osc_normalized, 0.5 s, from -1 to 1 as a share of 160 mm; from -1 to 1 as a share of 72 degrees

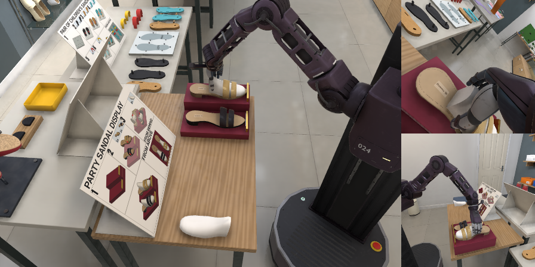R 95 -639 131, 5 9 -99, -76 -65 -9, 67, tips 12 -1 105, 18 79 106, 4 79 106, -10 79 102, -23 78 91. Base. Camera 835 29 916, -47 -48 -74, -68 73 -5

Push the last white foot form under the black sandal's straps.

[0.145, 0.146, 0.465, 0.002, 0.007, 0.139, -0.64, 0.000, 0.000, 0.000, 0.000, 0.000, 0.000, 0.000, 0.000, 0.000, 0.000, 0.000, 0.000, 0.000, 0.000, 0.000, 0.000, 0.000, 0.000]
